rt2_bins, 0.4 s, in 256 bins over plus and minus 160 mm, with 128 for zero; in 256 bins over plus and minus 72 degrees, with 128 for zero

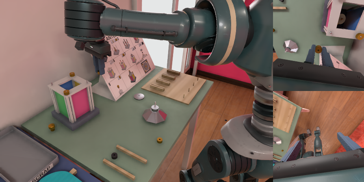R 357 -215 383, 0 0 -100, 0 -100 0, 110. L 308 529 213, 0 0 -100, 81 59 0, 20. Base. Camera -458 493 614, 82 -12 -55, -15 -99 0

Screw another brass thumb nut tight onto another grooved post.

0 128 128 128 128 128 128 0 128 144 128 128 128 147 229 128 128 128
